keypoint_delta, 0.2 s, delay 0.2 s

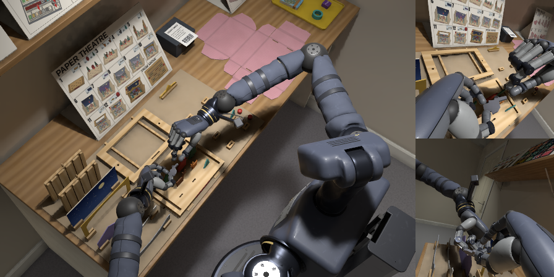R -13 1164 636, -36 70 -62, -70 -64 -31, 6, tips 15 32 125, 16 61 126, 6 44 74, -10 40 66, -21 39 60. L -33 1212 598, 77 53 37, 54 -22 -81, 4, tips 18 -33 107, 18 -59 108, 7 -45 64, -10 -42 58, -22 -41 52. Base. Camera 2194, 6 85 52, 100 -7 0

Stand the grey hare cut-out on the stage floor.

R516509494474489501482492506t499501500i499500499m500500500r500500500l500500500 L501500500497501504502499497t500496498i501504498m500500500r500500500l500500500 B500500500
